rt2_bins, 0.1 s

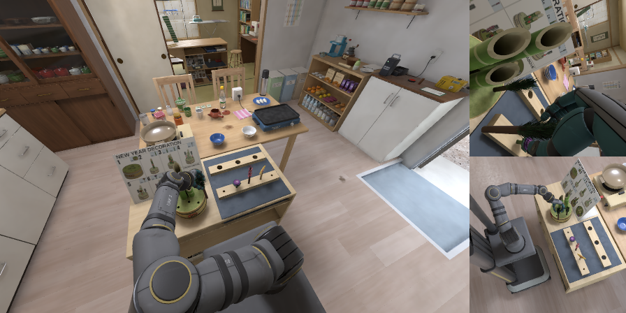R 432 127 248, -10 -43 -90, 97 -24 1, 30, tips 13 16 104, 18 59 105, 3 58 105. Base. Camera 13 131 847, 63 -25 -73, -36 -93 0

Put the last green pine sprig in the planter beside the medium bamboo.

0 130 147 130 127 128 132 205 128 128 128 128 128 128 128 128 128 128 128 128
